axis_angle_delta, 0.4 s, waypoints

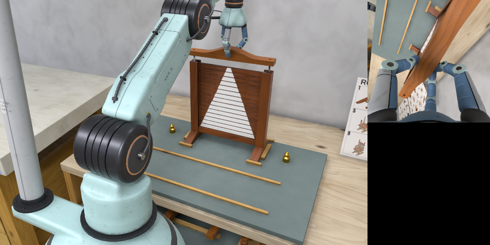R 645 -6 397, -3 1 -100, 100 -1 -3, 22, tips 0 -29 146, 5 13 140, -6 13 140. Base. Camera -459 -393 787, 77 40 -50, 45 -89 -3

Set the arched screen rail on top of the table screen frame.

position: 0.0 0.0 -0.4; rotation: 0.44 -0.75 0.50 0.1; gripper: 0.8; thumb: 0.0 3.2 -1.8; index: -1.8 -2.1 -1.8; middle: 1.8 -2.0 -1.8
base: 0.0 -0.1 0.0
